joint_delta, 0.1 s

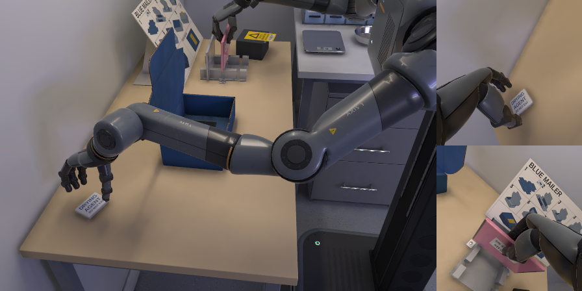R joints 2 58 1 111 54 -67 12, 555 -421 133, 0 0 -100, 99 11 0, 4, tips 17 34 124, 24 54 125, 6 54 124, -13 51 122. L joints 45 31 -26 61 38 -55 -8, 761 290 65, 9 19 -98, -92 39 -2, 69, tips 16 -4 123, 27 -89 125, 6 -89 125, -16 -89 121. Torso joints 678. Base. Camera 348 865 699, 14 -76 -63, -99 -16 -3

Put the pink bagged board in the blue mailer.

R500509514559495464546496t502521492i499486494m500496498r500496498 Lt500500500i500500500m500500500r500500500 B500500500
